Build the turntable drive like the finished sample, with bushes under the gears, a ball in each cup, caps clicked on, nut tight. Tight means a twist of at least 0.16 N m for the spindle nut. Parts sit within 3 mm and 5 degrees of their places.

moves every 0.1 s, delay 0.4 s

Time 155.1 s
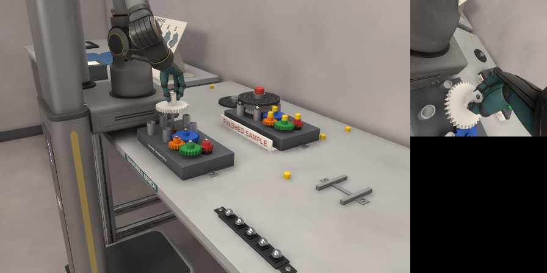C523 R476576502500600500557500582016t512524604i517555605m503551605e441477533

R501505500
R501506501
R501506501
R501507501
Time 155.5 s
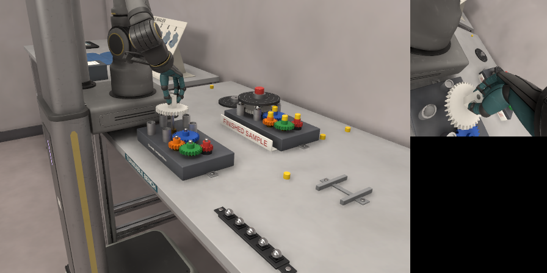C523 R476578502500600500557500582016t512524604i517555605m503551605e442477532

R501507501
R501507501
R501506502
R500507501
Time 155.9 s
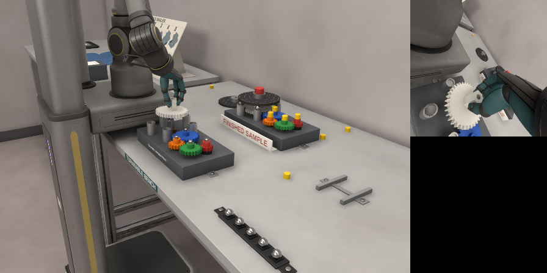C523 R476580502500600500557500582016t512524604i517555605m503551605e443478531

R500507501
R500508501t504516495i500488496
R501507501
R501507501
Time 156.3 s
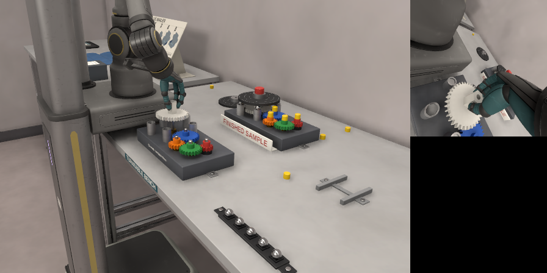C523 R475582502500600500557500582016t511524604i517554605m503551605e445478530

R501507502
R501508502
R501508501
R501508501
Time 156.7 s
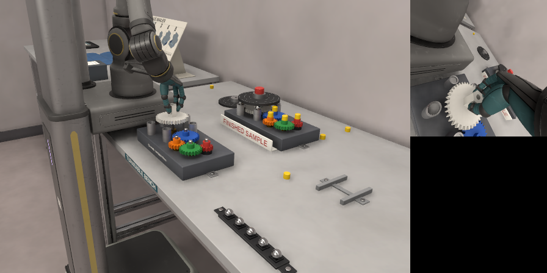C523 R475585502500600500557500582016t512524604i518554605m503551605e447478528

R500507501
R500506501
R500506501
R500505501
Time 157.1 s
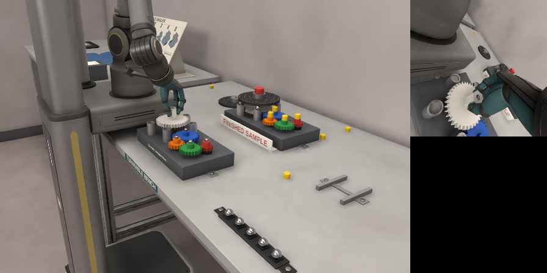C523 R475587502500600500557500582016t512523604i518554605m503551605e450479527

R500506501
R501505501
R501505501
R501506501
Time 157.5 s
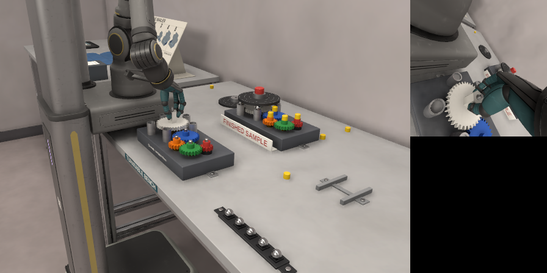C523 R475589502500600500557500582016t512523604i518554605m503551605e451479525

R501499501
hold
Rt505517495m501498500
hold
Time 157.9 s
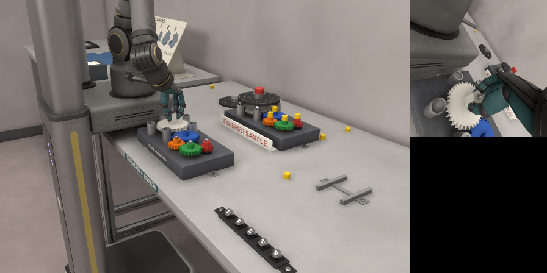C523 R475590502500600500557500582016t512523604i518554605m503551605e453480524

hold
R500500501
hold
R500499501500498500500
R500499501500495500500
R500498501500493500500
R500498502500493500500
R500499502
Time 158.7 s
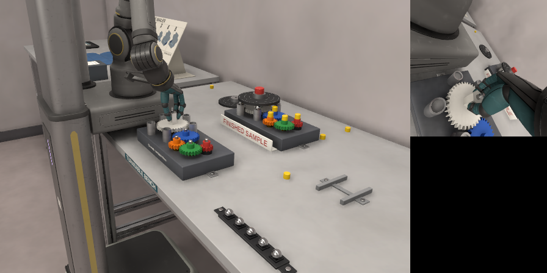C523 R475590502500600500557500582017t512523604i518554605m504551606e452480525

R500500502
R500501502
R500502502
R500503502
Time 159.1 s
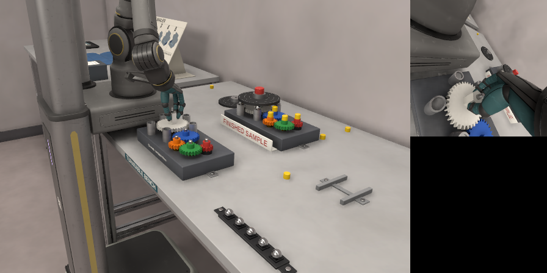C523 R475590502500600500552500585017t513523604i518554605m504551606e453480524

R500504502
hold
R500503502
R500503502
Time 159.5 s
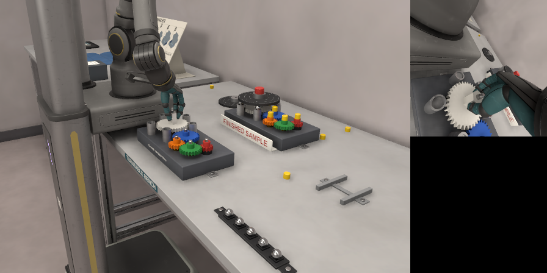C523 R476590502500600500551500586017t513523604i518554605m504551606e453480524

hold
hold
R501501502
hold
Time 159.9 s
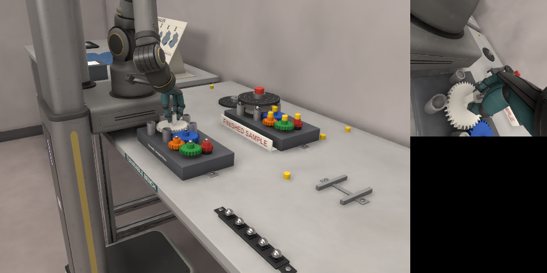C523 R476591502500600500551500586017t513523604i518554605m504551606e454480523

hold
hold
R501499501
hold
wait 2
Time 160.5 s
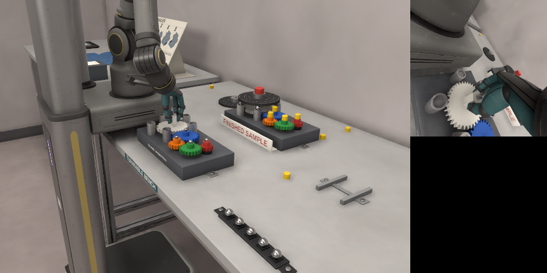C523 R476592502500600500551500586017t513523604i518554605m504551606e455481523

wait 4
R501500501t504515496i499490497m500498499
Rt502507499i499495499m500499500
Rt500499500i500501500m500501500
hold
Rt500499500i500502500m500502500
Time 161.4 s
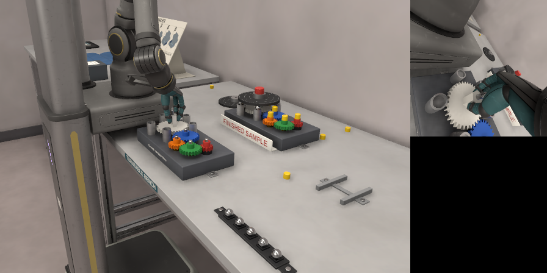C523 R476592502500600500551500586017t513523604i518554605m504551606e455481523

Rt500499500i500502500m500503500
Rt500497500i500504500m500505500
Rt500491499i500510500m500513499
Rt500489499i500511500m500514499
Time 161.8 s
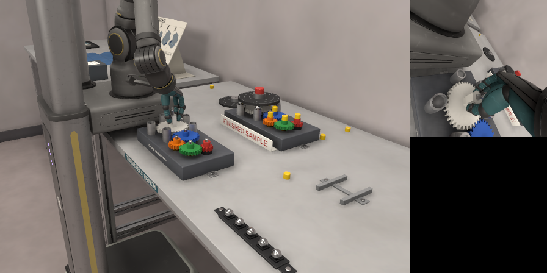C523 R476592502500600500551500586021t513520605i518556605m503552606e455481523

Rt500493500i500508500m500510500
Rm500505500
hold
Rt500501500
R501496500
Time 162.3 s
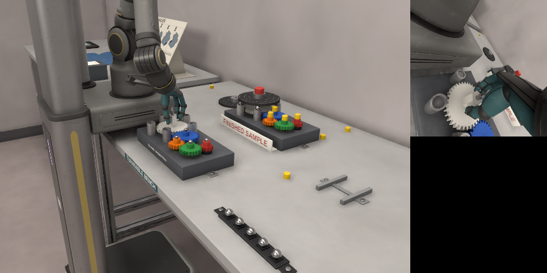C523 R476592502500600500551500586041t513512604i518566605m503565605e455481523

R500492499
R500484500
R501477500
R503468500
R505461499
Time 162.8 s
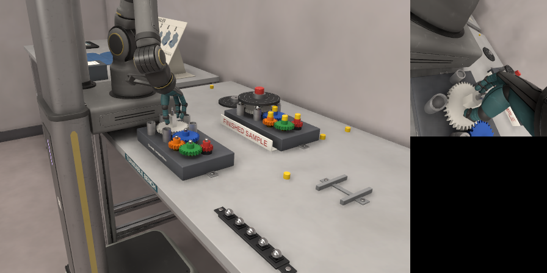C523 R476591502500600500551500586044t513511604i518567605m503568605e454480523

R513456496501501501500
R524454491501503501500
R538461486501507501500
R550472481500511500500
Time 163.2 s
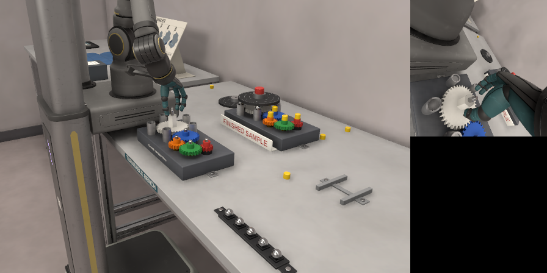C523 R476582502500600500551500586044t513511604i518567605m503568605e447478529

R557484478500515500500
R560493477500517499500
R561498476500519499500
R561500476500521499500
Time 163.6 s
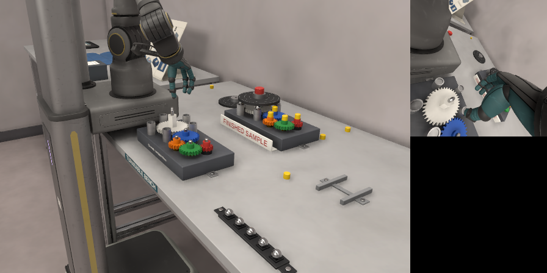C523 R485569498499600501556500583044t513511604i518567605m503568605e444478532

R560501477500522500500
R559502479500522500500
R557504481500522499500
R556508480499523499500
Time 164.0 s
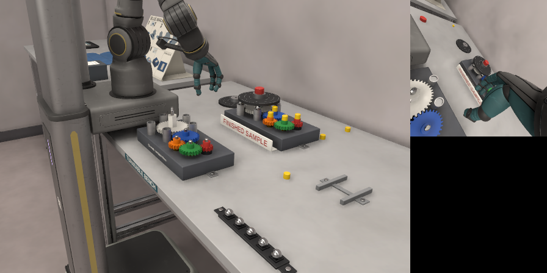C523 R504567491499600501571500571044t513511604i518567605m503568605e454479527

R556510480499523499500
R556512481499523499500
R557513482499523499500
R557514482499522500500
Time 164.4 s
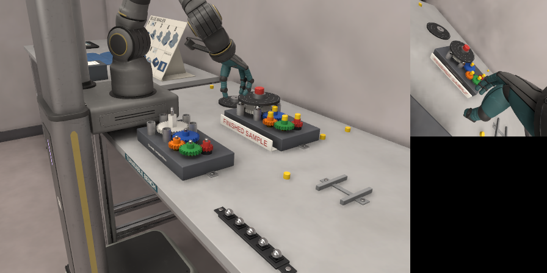C523 R522568485499600502585500552044t513511604i518567605m503568605e463483524

R558514482499522500500
R559515482500521500500
R559516482500520499500
R558517481499519499500
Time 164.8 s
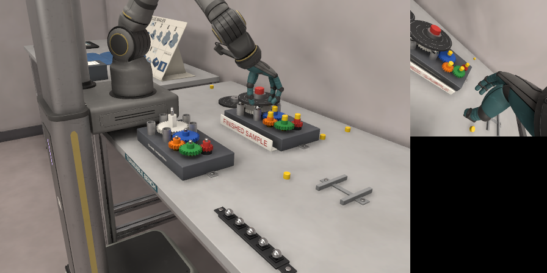C523 R540572479499600501596500530044t513511604i518567605m503568605e473488521

R554516481499516499500
R548515481499512499500
R541512484499508499500
R535510487
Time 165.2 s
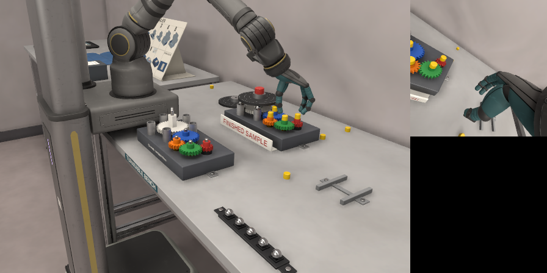C523 R558576474499600502600501508044t513511604i518567605m503568605e484497519

R527507492
R519505495
R511503497
R506501499
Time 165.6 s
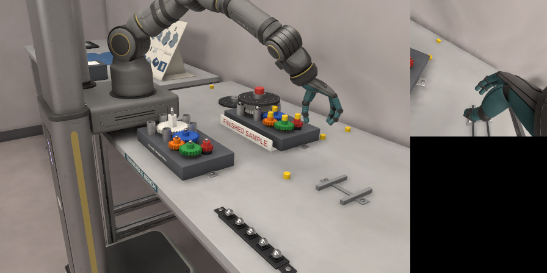C523 R573580469500600502600501497044t513511604i518567605m503568605e493509516

hold
hold
hold
hold
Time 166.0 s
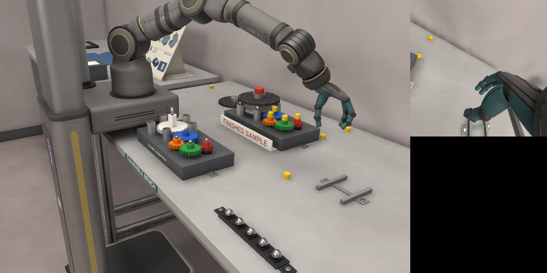C523 R578582467500600501600500497044t513511604i518567605m503568605e495514515

B495500500
B483500500
B468500500
R497498498 B454500500
B444500500
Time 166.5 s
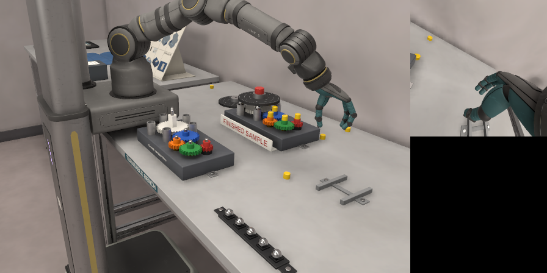C523 R578582467500600501600500497044t513511604i518567605m503568605e495514514

B438500501
B436500501
B440500500
B448500500
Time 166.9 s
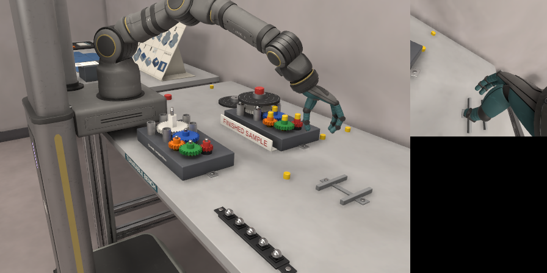C523 R564582458500600501600500497044t513511604i518567605m503568605e481514506

B459500500
B474500500
B488499500
B493493500
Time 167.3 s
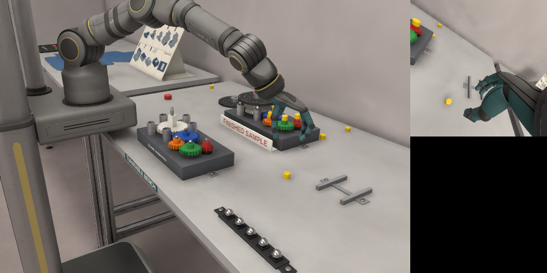C523 R543582446500600501600500497044t513511604i518567605m503568605e461514493

B487484500
B477473500
B469463499
B463456499
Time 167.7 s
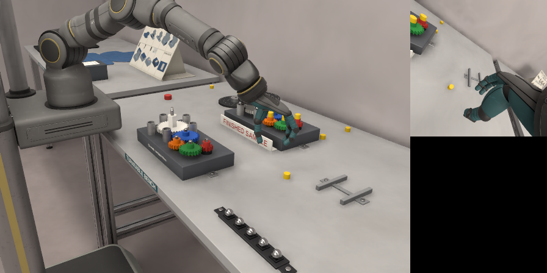C523 R538582442500600501600500497044t513511604i518567605m503568605e455515489

B458451499
B456448499
B456448499
B458451499
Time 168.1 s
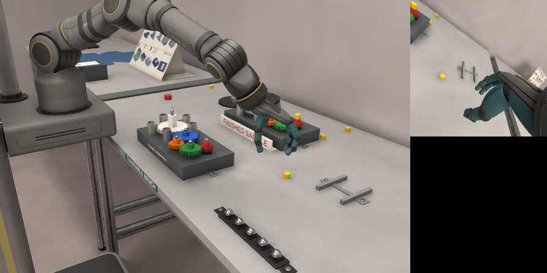C523 R535582424500600501600500496044t513511604i518567605m503568605e452514471

B462456500
B468463500
B476472500
B485483499
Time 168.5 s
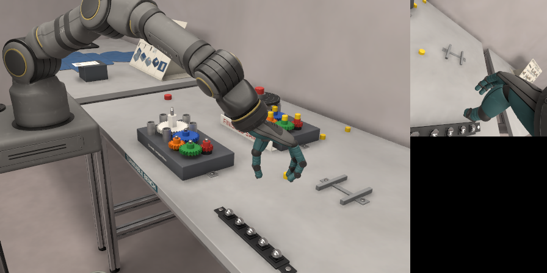C523 R531582397500600501600500496044t513511604i518567605m503568605e448514445

hold
hold
hold
hold
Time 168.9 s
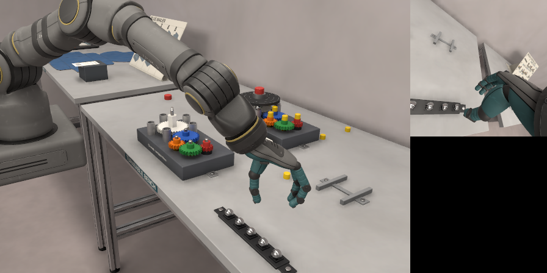C523 R528582381500600501600500496044t513511604i518567605m503568605e445514429

hold
hold
R501503501t500501500i500499500m500499500
R502508501t500502500
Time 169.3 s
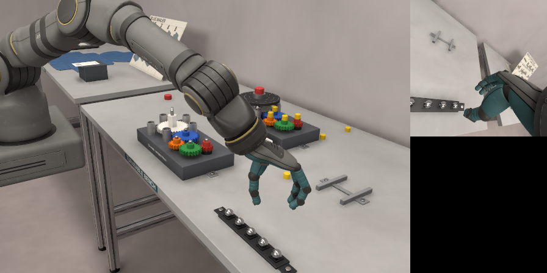C523 R528582381500600501600500496044t513511604i518567605m503568605e445514429

R503515500t500507500i499496500m500498500
R504521500t500501500i499500500m500499500
R504528499t500506500i500496500m500498500
R504534499t499500500i500499500m500498500
R503538499t500504500i500497500m500499500
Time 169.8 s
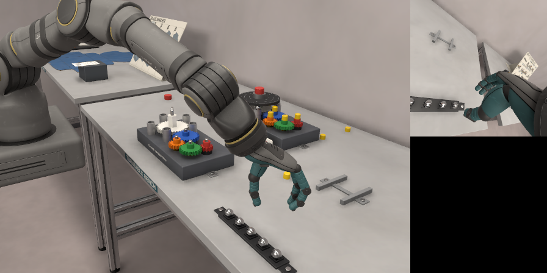C523 R528583381500600501600500496042t513512604i518567605m503567605e446516428

R502538499t500498500i500501500m500499500
R502534500i500501500
R502528500i500501500
R502521501
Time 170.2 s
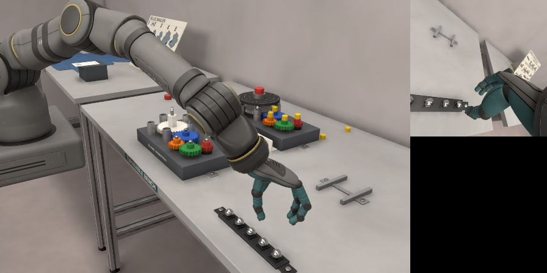C523 R529592381500600501600500496036t513516604i518564605m503565605e447521426

R501515501
R500508501
hold
hold
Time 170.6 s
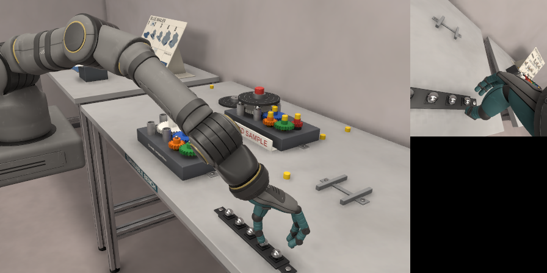C523 R530603380500600501600500496037t513515604i518564605m503564605e448527425

hold
hold
hold
hold
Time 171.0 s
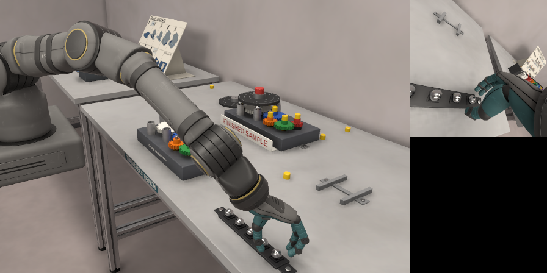C523 R530606381500600501600500496037t513514604i518564605m503564605e448528424

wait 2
R500500500
R501502500
R502504500
R503506500499499499500
hold
R502504501
R501502501500500500500
hold
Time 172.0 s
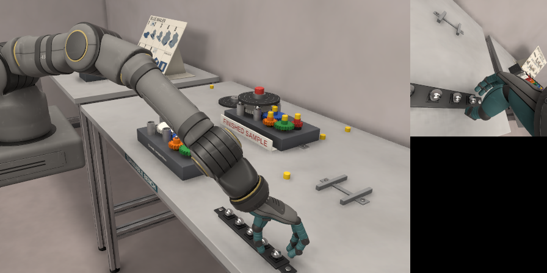C523 R531607380500600501600500496037t513514604i518564605m503564605e449529424

hold
hold
R500500500
R500501500
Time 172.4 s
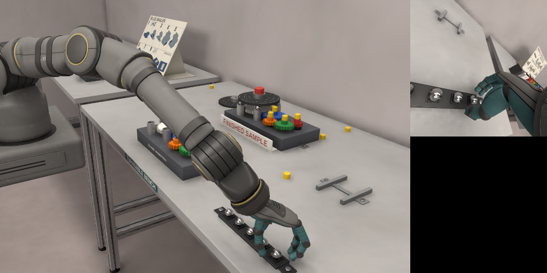C523 R531608380501600501600499497037t513514604i518564605m503564605e449530424

hold
hold
R500500500
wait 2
Rt500503500i500497500m500498500
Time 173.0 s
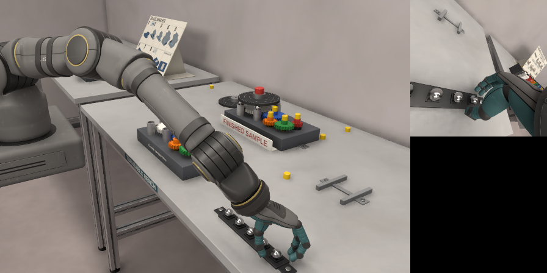C523 R531608380501600501600499497037t513514604i518564605m503564605e449531424

Rt500505500i500495500m500495500
Rt500505500
Rt500505500i500495500m500495500
Rt500504500i500495500m500495500
Rt500504500i500495500m500495500
Rt500504500i500495500m500495500
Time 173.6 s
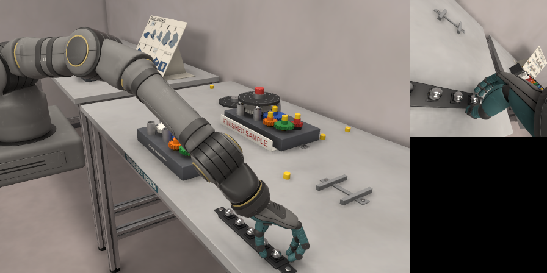C523 R531608380501600501600499497030t513518605i518560605m504561605e449531424

Rt500504500i500495500m500495500
Rt500504500i500495500m500495500
Rt500505500i500495500m500495500
Rt499500500i500500499m500495500
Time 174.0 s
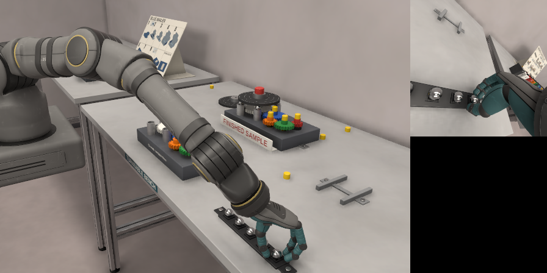C523 R531608380501600501600499497020t513522605i518555605m504555605e449531424

Ri500500499m500495500
Rt500500499m500497500
Rt501508498i500496499m500500499
Rt501511498i500494499m500500499
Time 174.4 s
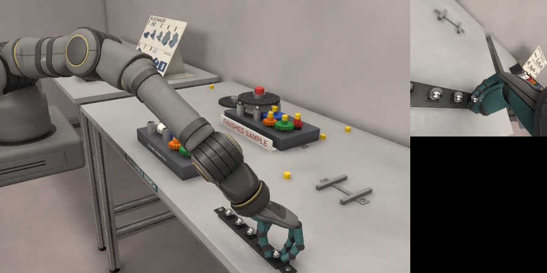C523 R531608380501600501600499497013t513525605i518552606m504549605e449531424

Rt501509498
Rm500498499
R500497501i499493498
R500493501t500508498
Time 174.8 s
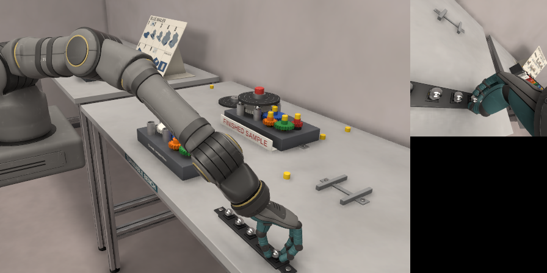C523 R531608380501600501600499497012t513526604i518552605m503549605e449531424

R500486501
R500478501t501508498
R500470501i500493498
R501462501t501509498
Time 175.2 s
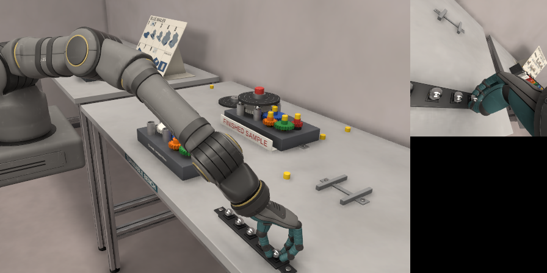C523 R531608380501600501600499497011t513526604i518552605m503548605e449530424

R499454503
R496447508
R490449519i499492498
R483458533500499500500e487450530
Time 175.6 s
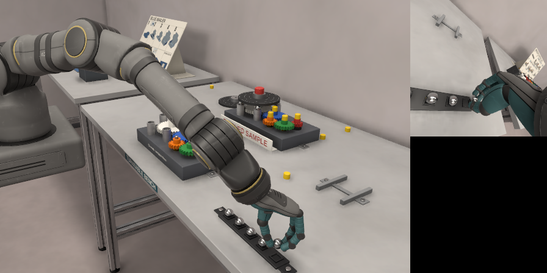C523 R531600381501600501600499497011t512526605i518551605m503548605e448525425

R479471545t502510497m500497499
R477482554i499492497
R475489559500499501500
R473491561i500491497
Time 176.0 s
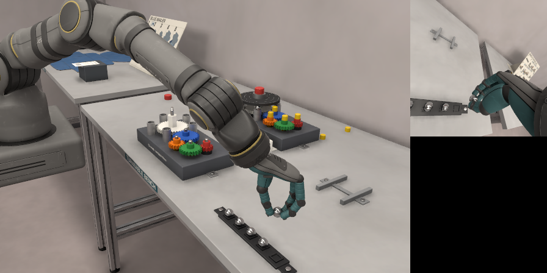C523 R529584385501600500600499497011t512526605i518551606m503548605e445513430

R471493562500498501500
R471494562
R471495561
R471496559501499501500
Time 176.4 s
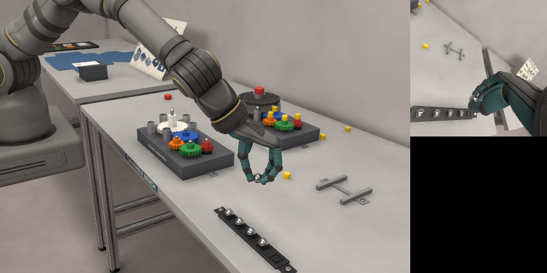C523 R521579402501600500600499498011t513526605i517551606m503548605e438498441

R471496559501499501500
R472496560500498501500
R473496561500498501500
R473497560
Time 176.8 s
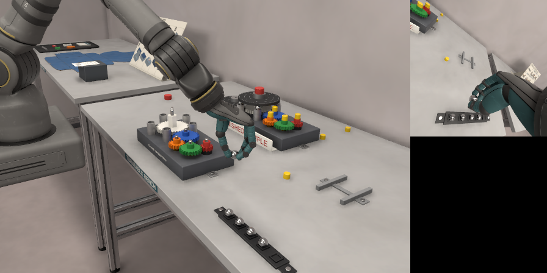C523 R512577421501600500600499499010t513526605i518551606m503547605e427488449

R473497559
R474496558501498500500
R475495558
R476494558
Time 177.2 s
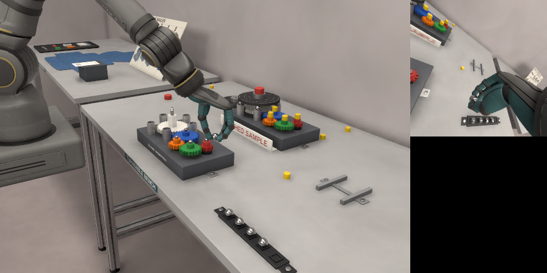C523 R503576440501600500600499501010t513526605i518551606m503547605e416482454

R477494557500499501500
R477494555500499501500
R477495554m501499500
R476495555500499500500
